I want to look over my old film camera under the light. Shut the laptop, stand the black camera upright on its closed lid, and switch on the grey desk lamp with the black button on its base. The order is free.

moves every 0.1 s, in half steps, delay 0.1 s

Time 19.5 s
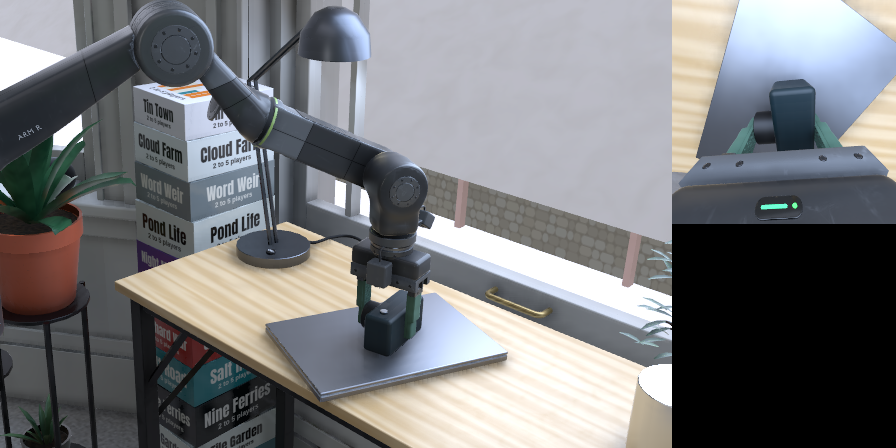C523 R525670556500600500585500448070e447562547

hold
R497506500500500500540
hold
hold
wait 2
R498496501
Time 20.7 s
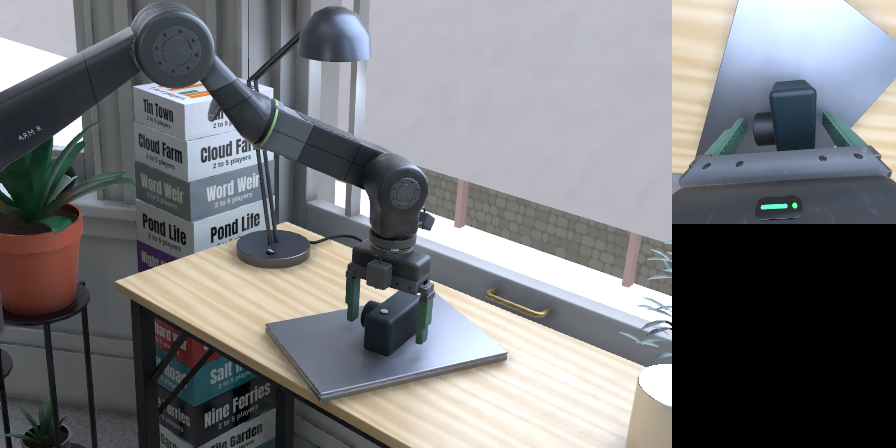C523 R525670556499600500585500448110e447562547

R499438498
R494434499
R486434498
R475436496
R461440491
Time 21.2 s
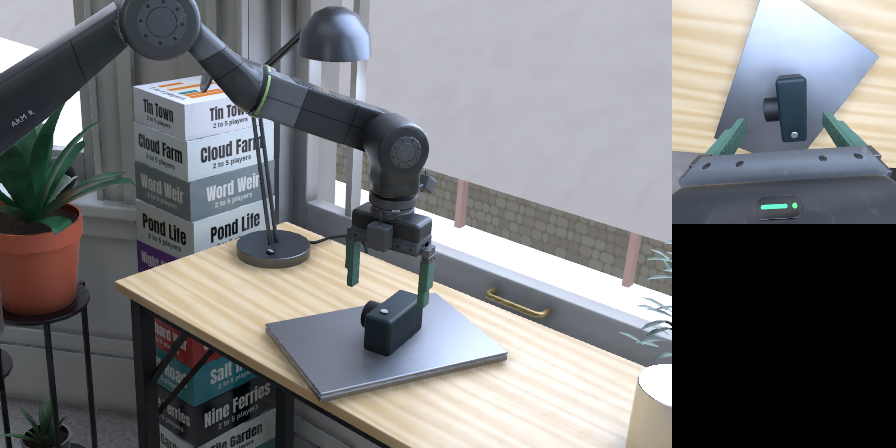C523 R524654556500600500585500448110e442551546

R460448490
R467460492
R479478495
R490490497
hold
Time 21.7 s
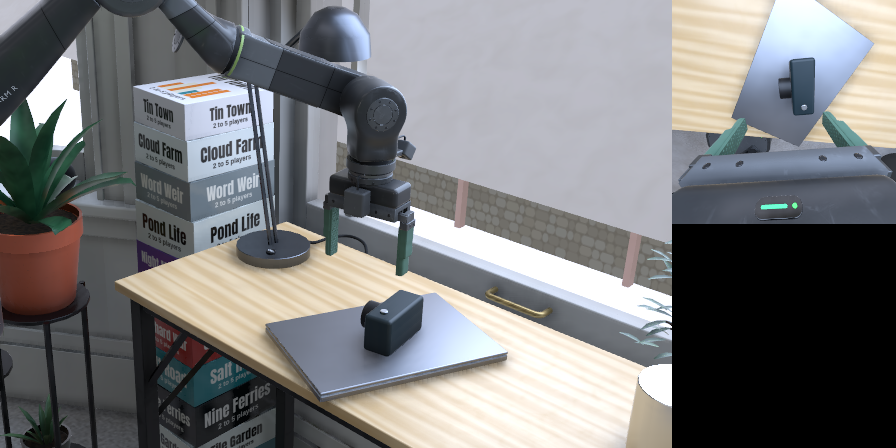C523 R516642554500600500585500448110e435539544

hold
hold
hold
hold
hold
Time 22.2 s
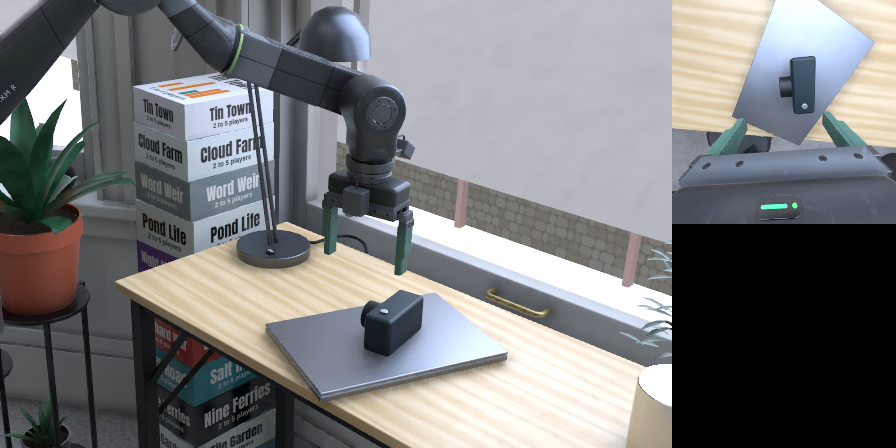C523 R515642554499600500585500448110e434539543

hold
hold
hold
hold
hold
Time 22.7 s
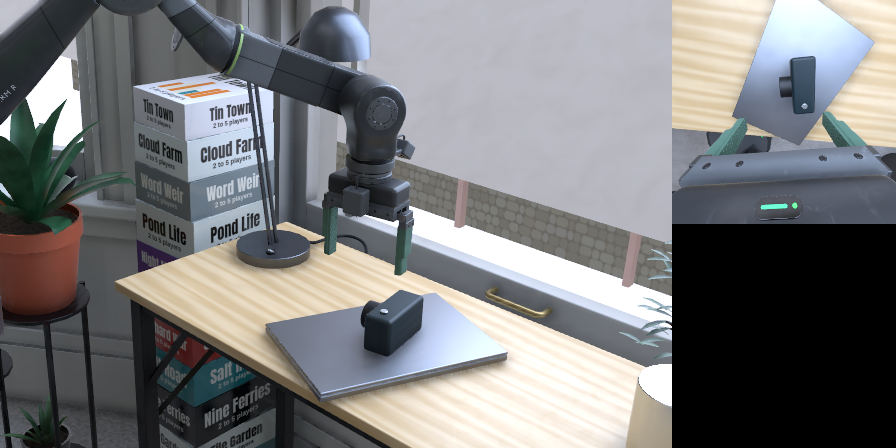C523 R515642554499600500585500448110e434539543

done
